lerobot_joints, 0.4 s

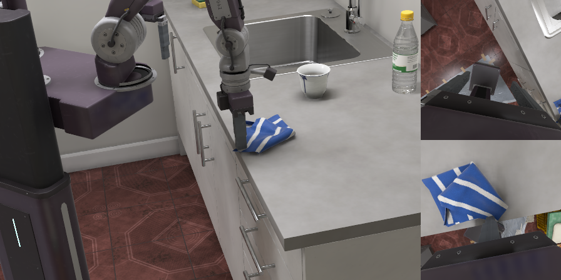R joints 68 32 137 2 11 -26, 162 -429 14, 1 0 -100, -69 -72 0, 0. L joints -37 24 109 0 47 37, 343 -23 128, 0 0 -100, 0 -100 0, 110. Torso joints 733. Camera -1067 -1239 787, 72 53 -46, 55 -83 -9
{"right_j1.pos": 67.5, "right_j2.pos": 31.6, "right_j3.pos": 137.3, "right_j4.pos": 2.0, "right_j5.pos": 10.8, "right_j6.pos": -25.6, "right_grip.pos": 0, "left_j1.pos": -36.6, "left_j2.pos": 24.0, "left_j3.pos": 109.3, "left_j4.pos": 0.0, "left_j5.pos": 46.8, "left_j6.pos": 36.6, "left_grip.pos": 100, "t1.pos": 733.1}

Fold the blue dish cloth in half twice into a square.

{"right_j1.pos": 67.6, "right_j2.pos": 29.8, "right_j3.pos": 136.5, "right_j4.pos": -0.7, "right_j5.pos": 14.0, "right_j6.pos": -30.2, "right_grip.pos": 36, "left_j1.pos": -36.5, "left_j2.pos": 23.9, "left_j3.pos": 109.4, "left_j4.pos": 0.0, "left_j5.pos": 46.7, "left_j6.pos": 36.5, "left_grip.pos": 100, "t1.pos": 733.0}
